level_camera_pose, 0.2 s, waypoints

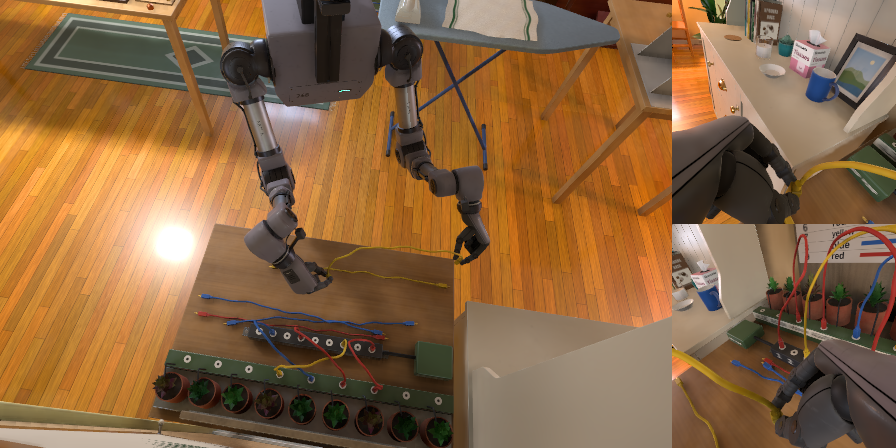R 9 1013 395, 61 72 33, 27 21 -94, 0, tips 8 39 123, 21 55 126, 5 45 63, -12 43 56, -28 40 50. L 387 1007 452, -43 73 -53, -88 -21 43, 0, tips 15 -35 124, 21 -55 125, 5 -44 63, -12 -43 56, -28 -41 51. Base. Camera 1158, 3 87 48, 100 -3 0
R502753349561572533527521406000t500500500i500500500m500500500r500500500l500500500 L597752363457573447412479543000t500500500i500500500m500500500r500500500l500500500 B500500500

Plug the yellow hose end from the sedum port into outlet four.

R502753348561572533527521406000t511523491i498477489 Lt505478492i498521490 B549522446
